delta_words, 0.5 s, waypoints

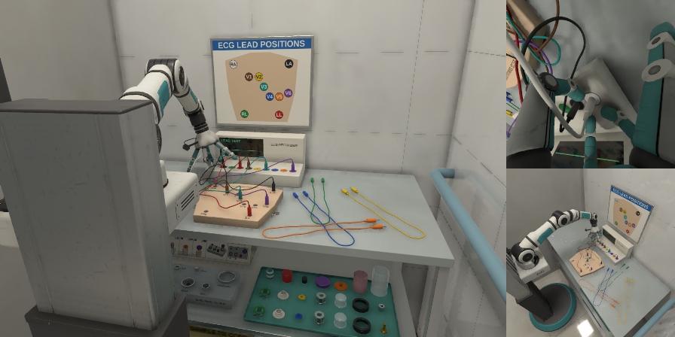R -174 505 1413, 31 94 -10, 24 3 97, 36, tips 0 -27 133, 111 -36 131, 14 19 132, -16 21 133, -109 -35 133. Base. Camera 570, -1 35 94, 100 3 0

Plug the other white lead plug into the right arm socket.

R right 1 up 9 tipaway 0 open 5t500499500i502499498m503503501r499501500l496499497 B500500500
